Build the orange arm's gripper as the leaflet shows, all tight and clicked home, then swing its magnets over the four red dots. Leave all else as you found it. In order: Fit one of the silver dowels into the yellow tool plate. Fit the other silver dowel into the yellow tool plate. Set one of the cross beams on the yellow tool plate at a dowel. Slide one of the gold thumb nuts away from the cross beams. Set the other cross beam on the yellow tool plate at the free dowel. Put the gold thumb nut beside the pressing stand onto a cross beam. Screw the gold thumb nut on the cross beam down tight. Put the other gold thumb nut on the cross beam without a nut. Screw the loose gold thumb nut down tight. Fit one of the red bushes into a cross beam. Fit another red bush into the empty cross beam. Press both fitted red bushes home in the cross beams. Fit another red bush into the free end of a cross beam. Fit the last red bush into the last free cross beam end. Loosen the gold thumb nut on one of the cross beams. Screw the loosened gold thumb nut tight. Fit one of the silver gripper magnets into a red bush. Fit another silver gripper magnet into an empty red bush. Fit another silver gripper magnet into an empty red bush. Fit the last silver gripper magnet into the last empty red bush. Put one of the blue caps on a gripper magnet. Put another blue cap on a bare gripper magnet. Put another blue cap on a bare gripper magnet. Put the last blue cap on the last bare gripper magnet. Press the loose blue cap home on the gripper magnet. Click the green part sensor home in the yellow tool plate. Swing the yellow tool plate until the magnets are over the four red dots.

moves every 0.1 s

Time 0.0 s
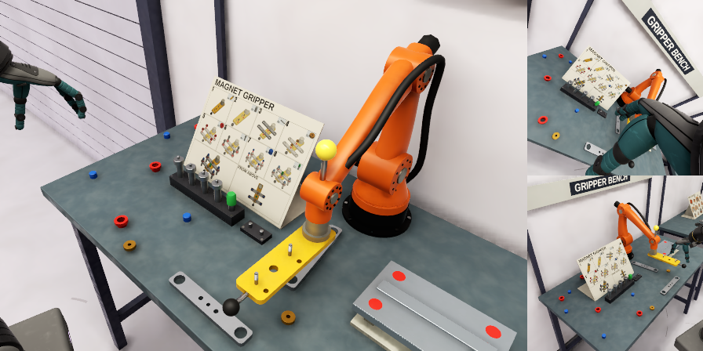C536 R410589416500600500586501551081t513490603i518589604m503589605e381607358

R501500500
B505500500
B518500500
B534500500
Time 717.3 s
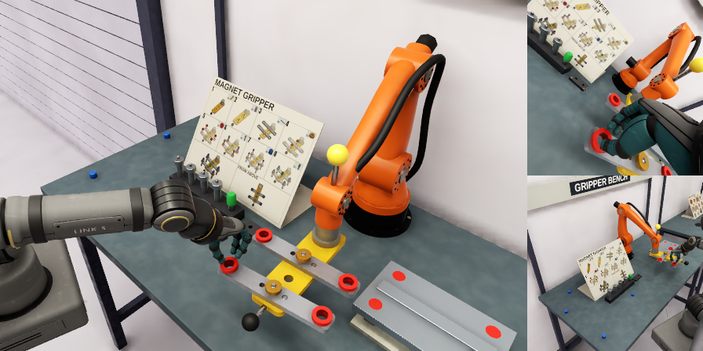C536 R488648391499600499577501564018t512524605i518555606m504555606e396595350

hold
hold
hold
R500501500
R500502500
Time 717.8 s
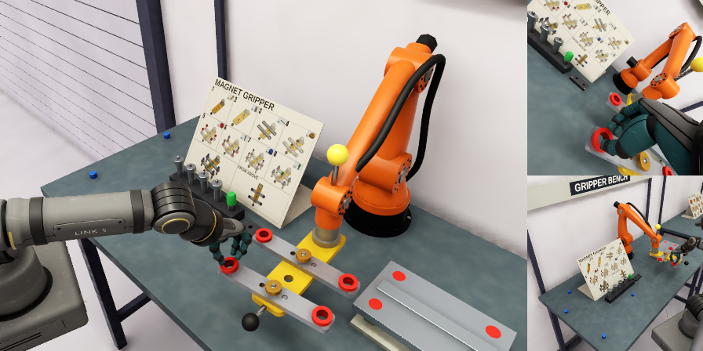C536 R488648391499600499576501564018t512524605i518555606m504555606e396595350

R500504500
R501505500
R501505500
R501505500
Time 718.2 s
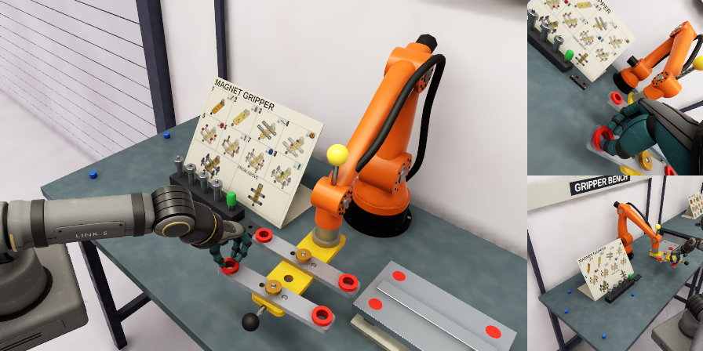C536 R488650390499600499577501564018t512524605i518555606m504555606e396596350

R500504500
R500504501
hold
R501503501
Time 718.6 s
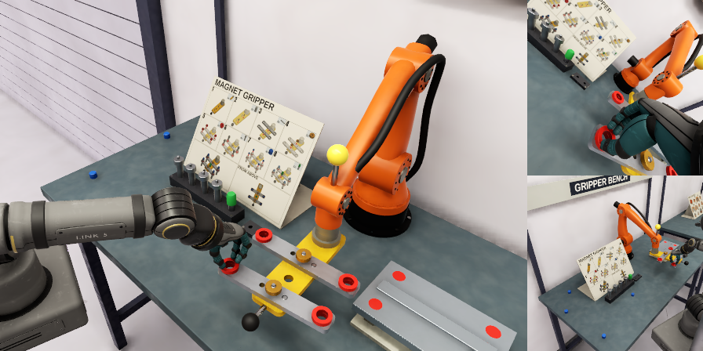C536 R488651391500600499577501564018t512524605i518555606m504555605e396596349

hold
hold
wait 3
R500501500
R500499500
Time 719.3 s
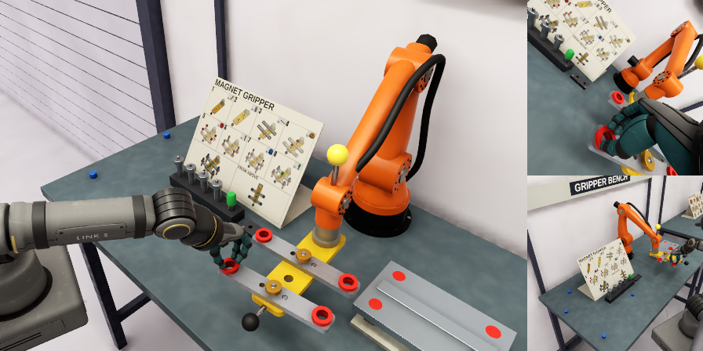C536 R488651391500600499576501564019t512524605i518555606m504555605e397596349

R500496500
R500493500
R500492500
R500494501
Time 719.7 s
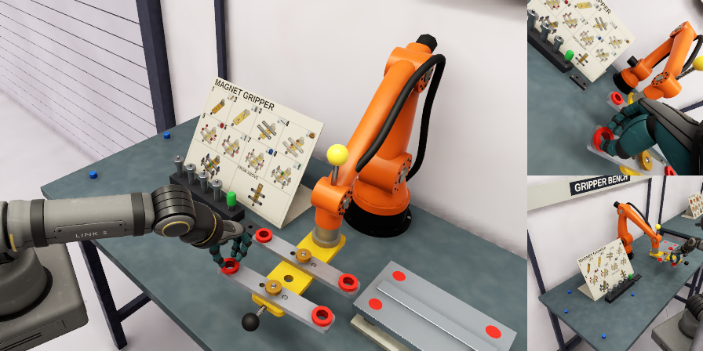C536 R488650390500600499576501564019t512524605i518555606m504555606e396596350

R501497501
hold
hold
hold
Rt500496500i500504500m500504500
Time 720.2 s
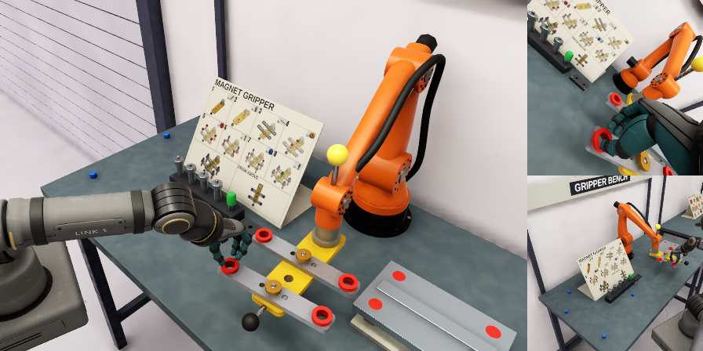C536 R488649391499600499577501564019t512524605i518555606m504555606e396595350

Rt500490500i500510500m500509500
Rt500485500i500515500m500515500
Rt500482500i500517500m500517500
Rt500482499i500517499m500518499
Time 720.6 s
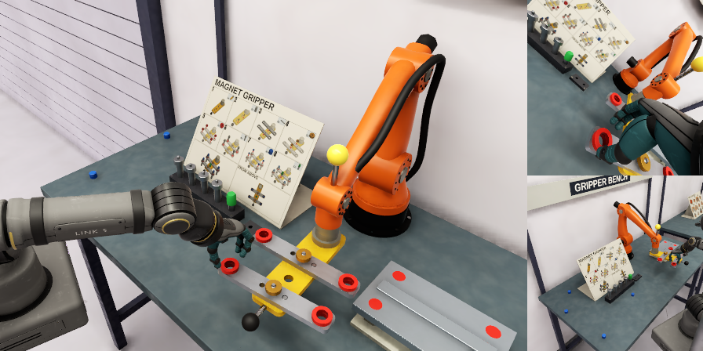C536 R488649391499600499577501564045t512511605i518569606m504569606e396595350

hold
hold
Rm500502500
hold
hold
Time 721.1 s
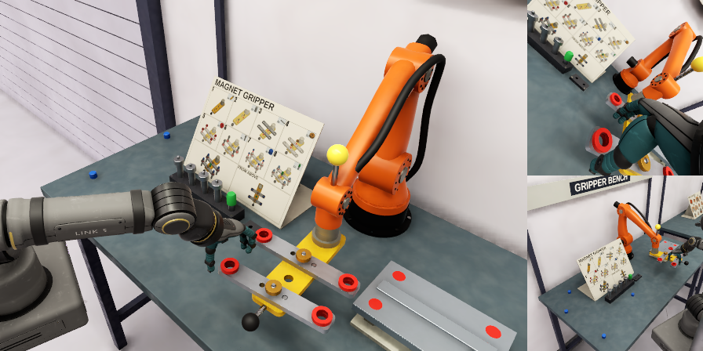C536 R488649391499600499577501564069t512498604i518580605m504581605e396595350

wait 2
R501500500500499500500
R503500499500498500500
R506500498500496500500
R510499497500495500500
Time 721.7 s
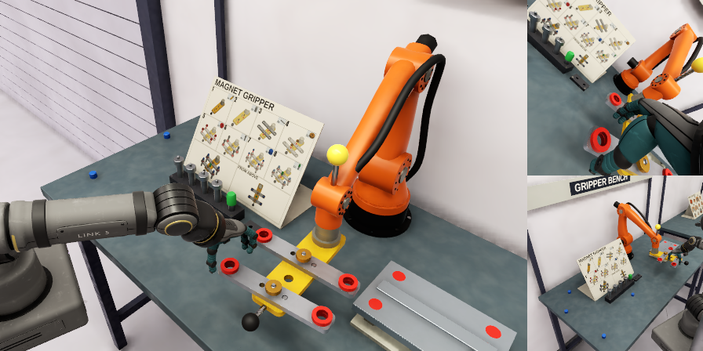C536 R489649390500600499575501566069t512498604i518580605m504581605e397596349

R512499496500493500500
R514498496500492500500
R515499496500490500500
R515499496500490500500
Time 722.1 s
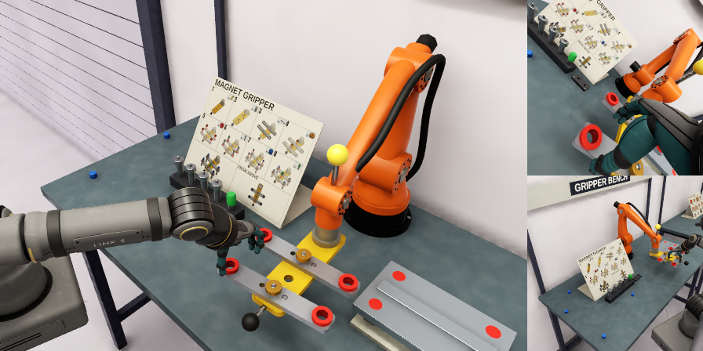C536 R494648389499600499568501573069t512498604i518580605m504581605e403600349

R513503496499491500500
R510507497
R506512498500497500500
R503514498
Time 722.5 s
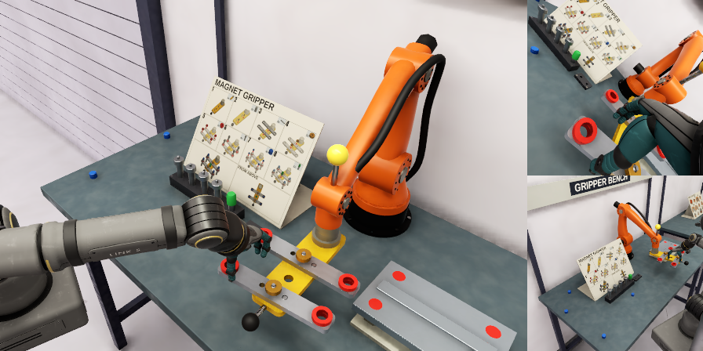C536 R497650388499600499563501578069t512498604i518580605m504581605e407604349

R501515499
R500513500
R500510501
R501507501
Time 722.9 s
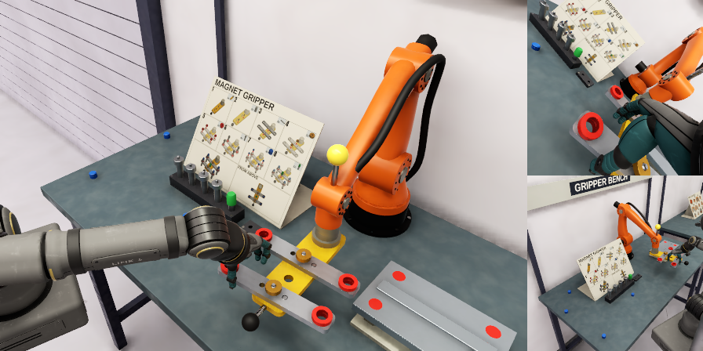C536 R497655387499600499563501578069t512498604i518580605m504581605e408606347

hold
hold
R500501500
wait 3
R501500501
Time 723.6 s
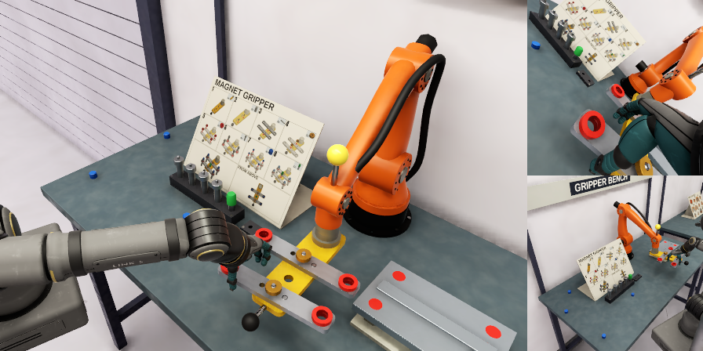C536 R497656387499600499563501578069t512498604i518580605m504581605e408607347

R502500502
R503500503
R503500503
R503500503
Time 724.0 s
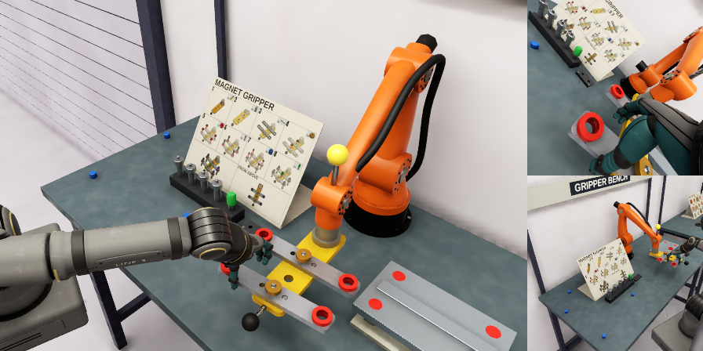C536 R498656388499600499563501578069t512498604i518580605m504581605e409607348

R502500503
R502500503
R502500503
hold
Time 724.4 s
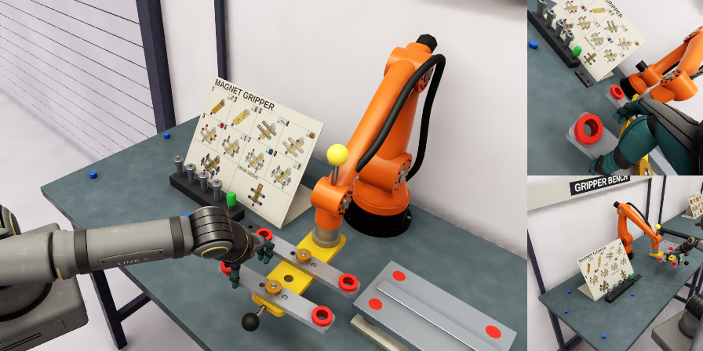C536 R498656389499600499563501578070t512497604i518580605m504581605e409607348

hold
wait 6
R501500502
hold
R502500503
